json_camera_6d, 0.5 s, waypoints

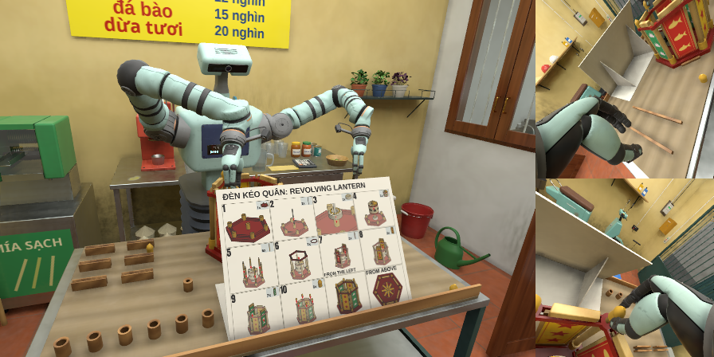R -79 31 769, 6 96 26, -21 26 -94, 5, tips 13 26 104, 14 50 106, 5 38 53. L 300 -28 1081, -4 94 33, 12 -32 94, 29, tips 12 -19 104, 17 -60 106, 3 -60 105. Base. Camera 510, 3 -94 -33
{"right": {"position": [-0.079, 0.031, 0.769], "rotation": [0.975, -0.005, -0.221, -0.212, 0.263, -0.941], "gripper": 0.005, "thumb": [0.013, 0.026, 0.104], "index": [0.014, 0.050, 0.106], "middle": [0.005, 0.038, 0.053]}, "left": {"position": [0.300, -0.028, 1.081], "rotation": [-0.992, -0.073, 0.104, 0.122, -0.320, 0.940], "gripper": 0.029, "thumb": [0.012, -0.019, 0.104], "index": [0.017, -0.060, 0.106], "middle": [0.003, -0.060, 0.105]}, "base": [0.000, 0.000, 0.000]}

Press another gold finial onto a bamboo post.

{"right": {"position": [-0.079, 0.037, 0.771], "rotation": [0.976, -0.004, -0.220, -0.211, 0.263, -0.941], "gripper": 0.000, "thumb": [0.013, 0.035, 0.102], "index": [0.015, 0.041, 0.103], "middle": [0.005, 0.038, 0.053]}, "left": {"position": [0.301, -0.028, 1.081], "rotation": [-0.992, -0.073, 0.104, 0.122, -0.321, 0.939], "gripper": 0.029, "thumb": [0.012, -0.018, 0.104], "index": [0.017, -0.060, 0.106], "middle": [0.003, -0.060, 0.105]}, "base": [0.000, 0.000, 0.000]}
